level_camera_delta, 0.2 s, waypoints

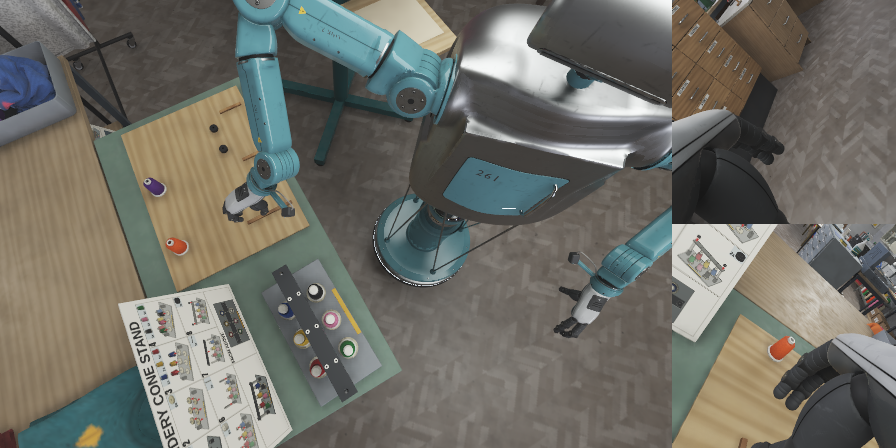R -236 749 268, -2 100 2, -98 -2 -21, 44, tips 15 18 124, 21 76 125, 4 77 126. L 610 942 42, 0 100 0, 28 0 96, 96, tips 15 12 123, 21 -106 124, 4 -106 125. Base. Camera 928, -3 95 31, 100 3 0

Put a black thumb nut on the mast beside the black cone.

R473507547500506500501t500499500i500500500m500500501 L500500500
